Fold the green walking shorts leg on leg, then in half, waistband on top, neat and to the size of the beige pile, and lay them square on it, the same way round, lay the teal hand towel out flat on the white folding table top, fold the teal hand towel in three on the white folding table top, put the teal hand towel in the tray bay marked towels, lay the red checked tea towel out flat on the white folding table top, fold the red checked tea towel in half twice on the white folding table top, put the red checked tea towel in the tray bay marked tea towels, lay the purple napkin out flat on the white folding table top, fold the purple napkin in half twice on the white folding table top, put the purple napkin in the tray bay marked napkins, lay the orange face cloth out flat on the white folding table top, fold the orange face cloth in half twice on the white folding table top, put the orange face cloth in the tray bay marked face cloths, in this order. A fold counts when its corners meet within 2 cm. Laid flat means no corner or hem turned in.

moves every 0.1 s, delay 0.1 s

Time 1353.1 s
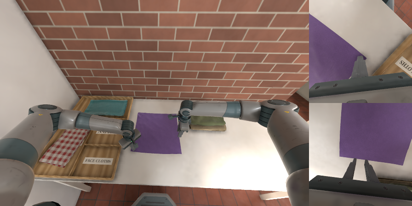C546 R541680350500600500503500600032e614585316 L460698329500600500427500432000e384595318 E502545

hold
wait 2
L499494499
L498487499500499501514
L499479500500495500507e497487504
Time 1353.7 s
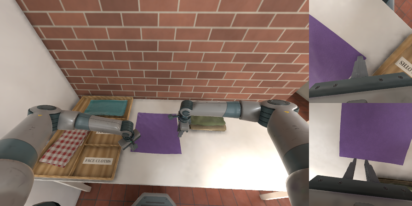C546 R541680350500600500503500600032e614585316 L460698329500600500427500432000e384595318 E502545

L500474501500489500511
L502475501500483500500
L504477501500479500517
L506481503500477500500
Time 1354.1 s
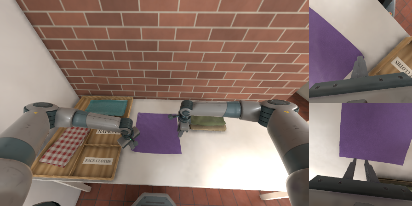C546 R541680350500600500503500600032e614585316 L460692330500600500434500425004e383591318 E502545

L507485505500476500516
L507489506499479500500
L507494505500483500500
L505496503500489500500
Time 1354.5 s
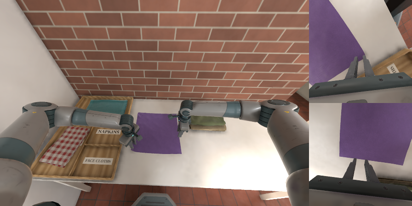C546 R541680350500600500503500600032e614585316 L462687331500600500454500411020e383591319 E502545

hold
L501499500
hold
hold
